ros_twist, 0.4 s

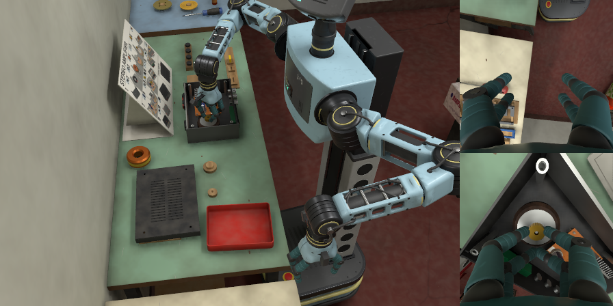R 331 -270 889, 0 0 -100, 57 -82 0, 18, tips 19 -17 130, 19 17 131, -19 5 127, -19 -5 127. L 247 480 1000, 0 0 -100, -100 2 0, 76, tips 19 46 131, 19 -46 131, -19 -46 131, -19 46 132. Base. Camera 561 986 2030, -16 -67 -73, -96 27 -4

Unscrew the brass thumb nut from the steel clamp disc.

right_twist: {linear: {x: 0.018, y: -0.015, z: 0.001}, angular: {x: 0.00, y: 0.00, z: 1.23}}
right_gripper: {position: 0.004}
right_thumb: {thumb_x: 0.001, thumb_y: -0.025, thumb_z: 0.011}
right_index: {index_x: 0.003, index_y: 0.035, index_z: 0.025}
right_middle: {middle_x: 0.000, middle_y: 0.031, middle_z: 0.021}
right_ring: {ring_x: 0.000, ring_y: -0.032, ring_z: 0.021}
left_twist: {linear: {x: -0.001, y: 0.000, z: 0.000}, angular: {x: 0.00, y: 0.00, z: 0.00}}
left_gripper: {position: 0.075}
left_thumb: {thumb_x: 0.000, thumb_y: 0.000, thumb_z: 0.000}
left_index: {index_x: 0.000, index_y: 0.000, index_z: 0.000}
left_middle: {middle_x: 0.000, middle_y: 0.000, middle_z: 0.000}
left_ring: {ring_x: 0.000, ring_y: 0.000, ring_z: 0.000}
cmd_vel: {linear: {x: 0.000, y: 0.000}, angular: {z: 0.000}}
